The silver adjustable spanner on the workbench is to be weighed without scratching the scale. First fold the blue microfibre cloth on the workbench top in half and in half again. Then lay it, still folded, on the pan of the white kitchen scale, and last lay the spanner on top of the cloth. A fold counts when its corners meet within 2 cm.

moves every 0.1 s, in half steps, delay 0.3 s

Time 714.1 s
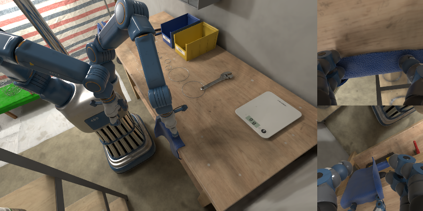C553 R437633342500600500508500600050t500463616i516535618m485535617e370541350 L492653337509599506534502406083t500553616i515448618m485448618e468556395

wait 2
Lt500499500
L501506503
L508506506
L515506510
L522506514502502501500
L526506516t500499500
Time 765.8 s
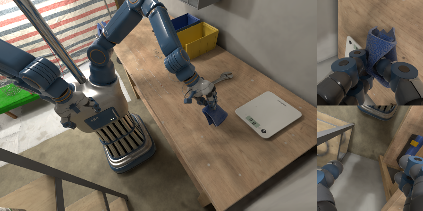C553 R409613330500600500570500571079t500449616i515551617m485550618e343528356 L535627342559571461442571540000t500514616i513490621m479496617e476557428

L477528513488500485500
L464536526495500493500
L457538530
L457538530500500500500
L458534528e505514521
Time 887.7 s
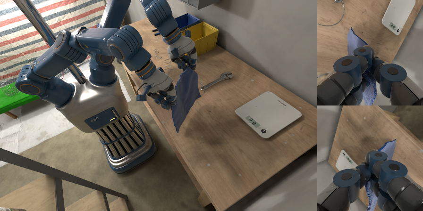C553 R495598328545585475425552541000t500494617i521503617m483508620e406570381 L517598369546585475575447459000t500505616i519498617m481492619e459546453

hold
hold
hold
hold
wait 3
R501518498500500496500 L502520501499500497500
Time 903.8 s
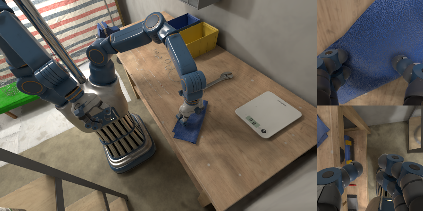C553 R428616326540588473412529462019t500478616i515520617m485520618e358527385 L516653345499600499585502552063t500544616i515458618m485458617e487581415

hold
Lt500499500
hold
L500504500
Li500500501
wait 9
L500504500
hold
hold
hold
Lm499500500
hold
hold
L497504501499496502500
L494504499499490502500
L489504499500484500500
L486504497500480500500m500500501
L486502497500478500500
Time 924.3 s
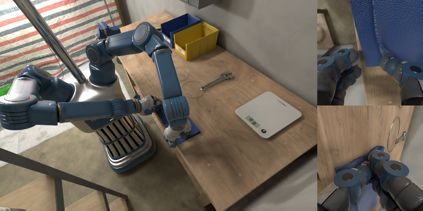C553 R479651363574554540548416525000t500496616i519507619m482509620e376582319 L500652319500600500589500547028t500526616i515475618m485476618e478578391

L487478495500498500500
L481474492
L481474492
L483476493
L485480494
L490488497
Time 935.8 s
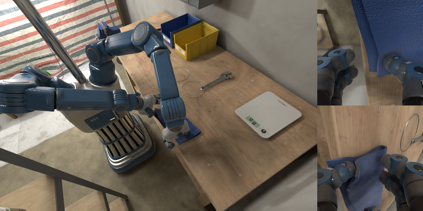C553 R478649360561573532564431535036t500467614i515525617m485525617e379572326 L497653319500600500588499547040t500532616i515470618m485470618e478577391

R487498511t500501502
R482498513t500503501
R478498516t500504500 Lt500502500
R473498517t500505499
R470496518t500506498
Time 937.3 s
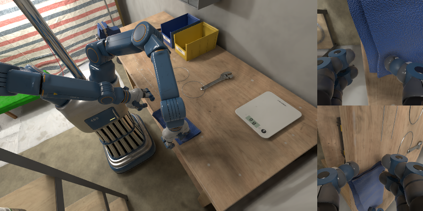C553 R464646368561573532564431534030t500473616i515525617m485525617e373558331 L497653319500600500588500547040t500532616i515470618m485470618e478577391

R458480476497498505500 L498458512500520500500t500508500
R463482476495498509500 L500472518499526502500t500502500
R471482478495498509500 L501484519499530502500
R474482480494498508500 L499490520500534500500
R473484479493498510500 L499490520501534498500
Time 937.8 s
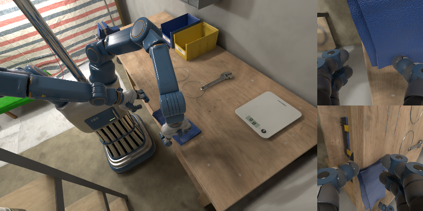C553 R455642363559575531565433536030t500473616i515525617m485525617e363555327 L497645320500600500593500538063t500546616i515459618m485460618e478573394

R473484479494498511500 L499490520500534500500
R474484480494498511500 L499490520502534501500
R475482478493496510500 L499492520502534501500
R474482480494496508500 L499490520500534500500
R474482480495498509500 L499492520500534500500
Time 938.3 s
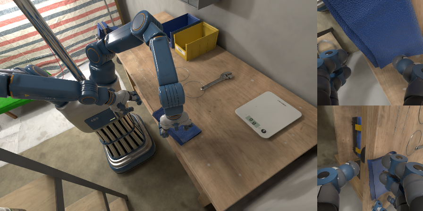C553 R448637357551581528570442540030t500473616i515525617m485525617e356552326 L497642326500600500600500507063t500544616i515458618m485458618e479570399

R474484480494498511500 L499490520500534500500
R474484480493498510500 L500490521500534500500
R474482480493498510500 L499492520500534500500
R474482482494498511500 L499492520500534500500
R473484479494498511500 L499490520500532500500
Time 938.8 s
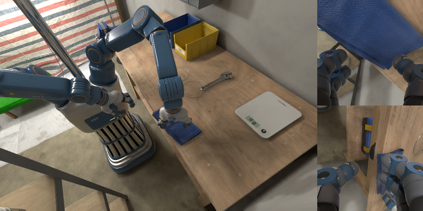C553 R441633351543587524574451546030t500473616i515525617m485525617e349549326 L497640331500600501597500474063t500544616i515458618m485458618e479568405

R473484479494498508500 L499490520500532500500e506500523
R474482480494498508500 L499492520500534500500e507502522
R474484480494498511500 L500492522502534501500
R474484480494498511500 L499490520502534501500
R476484481495498509500 L498492517500532500500
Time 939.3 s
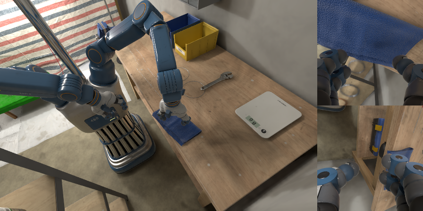C553 R434628345535592519577460550030t500473616i515525617m485525617e344546328 L497637336500600500584500445063t500544616i515458618m485458618e480567411

R479486484494498508500 L499492515500526500500
R484490487495498506500 L500494513500520500500
R489492492 L500496509500514500500
R496496495499500502500 L500498504500508500500
R498498499
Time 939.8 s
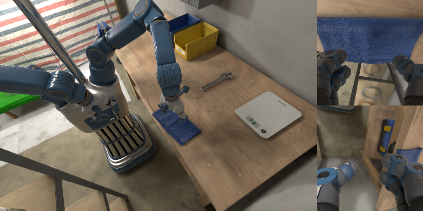C553 R428624340527595515579469553030t500473616i515525617m485525617e341543330 L496635341500600501564501424063t500544616i515458618m485458618e480565415

hold
hold
hold
hold
L502520496499500502500
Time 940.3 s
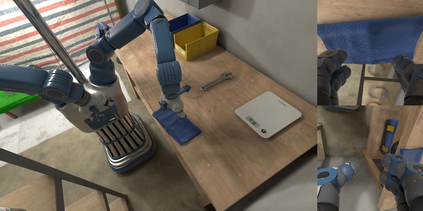C553 R427623339526595514579470553030t500473616i515525617m485525617e340543330 L497635342500600501560501420063t500544616i515458618m485458618e480565415

L505542496501500503500
L507554495
L505556496501502503500
L501548498
L500536500
L500518500
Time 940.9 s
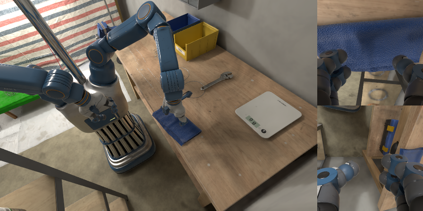C553 R427623339526595514579470553030t500473616i515525617m485525617e340543330 L498646340498600502560502420064t500544616i515458618m485458618e483571413

hold
hold
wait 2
L500502500
L500506500
L500510500
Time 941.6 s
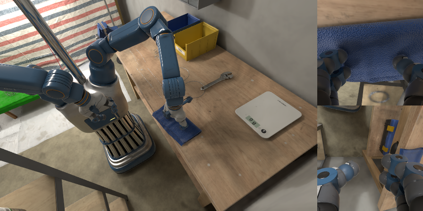C553 R427623339526595514579470553030t500473616i515525617m485525617e340543330 L498651340498600502560502420063t500544616i515458618m485458618e484574412

L499512502
L499510502
Lt500499500
hold
Lt500499499
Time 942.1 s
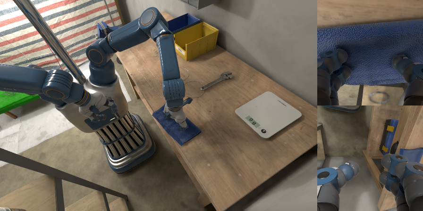C553 R427623339526595514579470553030t500473616i515525617m485525617e340543330 L498653340498600501560502420063t500544616i515458618m485458618e484575412

Li500500499
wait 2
Lt500495500i500505500m500505500
L499506502
Lm500505500
Lt500495501i500505501m500505500
Li500505500m500505499
Lt500495500i500505500m500506500
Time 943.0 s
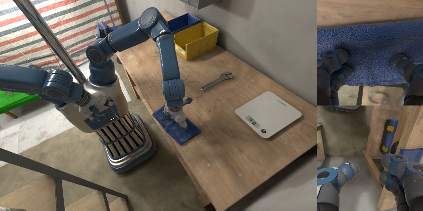C553 R427623339526595514579470553030t500473616i515525617m485525617e340543330 L498653340498600501560502420058t500542615i515461617m485461618e484575412

L499508502502500501500t500495500i500505500
L499506502t500495500i500505500m500505500
L499506502t500495500i500505500m500505500
Lt500495500i500505500m500505500
Lt500495500i500505500m500505500
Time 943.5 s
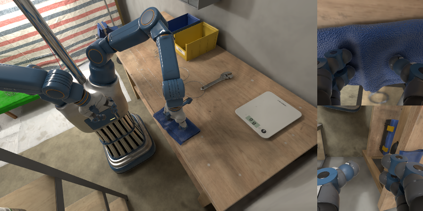C553 R427623339526595514579470553030t500473616i515525617m485525617e340543330 L498653340499600501560502420049t500538616i515466617m485466618e484575412

L499506502504500502500t500495500i500505500m500505500
Lt500495500i500505500m500505500
L499508502t500495500i500505500m500505500
Lt500495500i500505500m500506500
Lt500495500i500506500m500506500
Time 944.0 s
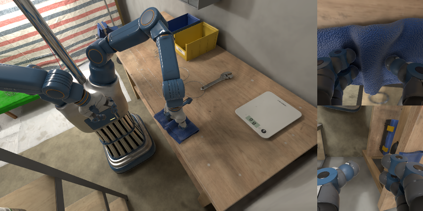C553 R427623339526595514579470553030t500473616i515525617m485525617e340543330 L498653340498600502560503420038t500532616i515471618m485472618e484575411

Lt500495500i500506500m500506500
Lt500495500i500506500m500506500
Lt500495500i500506500m500506500
L499506502t500495500i500506499m500506499
Lt500495500i500506499m500506499
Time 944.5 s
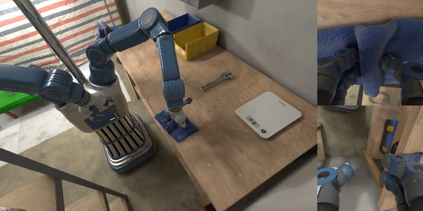C553 R427623339526595514579470553030t500473616i515525617m485525617e340543330 L498653340498600502560503420026t500526616i515478618m485478618e484575411

Lt500495500i500506500m500507502
Lt500495500i500506502m500507503
L499508502t500495500i500506502m500508501
Lt500495500i500508501m500507499
L502508501
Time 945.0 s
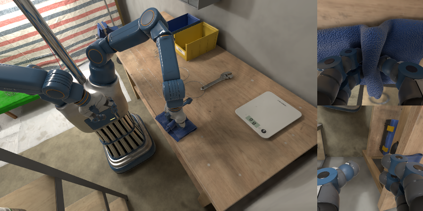C553 R427623339526595514579470553030t500473616i515525617m485525617e340543330 L498653340498600502560503420012t500520616i515485618m485486619e484575411

Lt500499499i500506499m499500500
hold
Lt500494497i500503499m500503499
Lt500488494i500506496m500508496
Lt500484491i500510494m500512493
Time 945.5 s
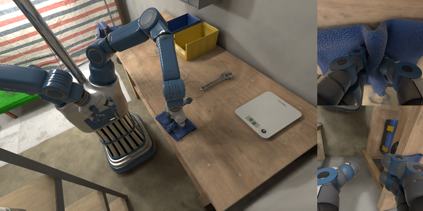C553 R426623339526595514579470553030t500473616i515525617m485525617e340543330 L498652340498600503560503420006t500519617i515491620m485490620e484575411

L500496500t500483490i500512493m500513493
L499476502
L500456500t500485491
L500442500
L502436501
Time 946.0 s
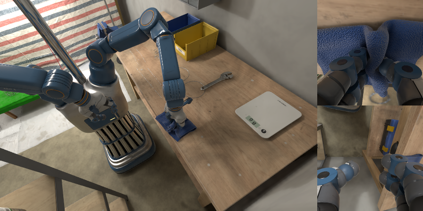C553 R427623339526595514579470553030t500473616i515525617m485525617e340543330 L498651340498600503560504420003t500517616i515492620m486491620e484574411

L506436501498498499500
L520444504494494495500
L543456509489486487500
L560468511484480483500
L568478513481478481500
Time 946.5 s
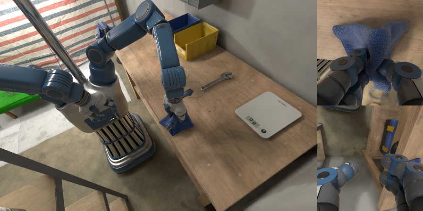C553 R427623339526595514579470553030t500473616i515525617m485525617e340543330 L499636340499600502561502421002t500517616i515492620m485492620e480566414

L569484514482478479500
L570482512480478478500e496490529
L565484509480480478500
L559488508479482475500
L549494506480486474500
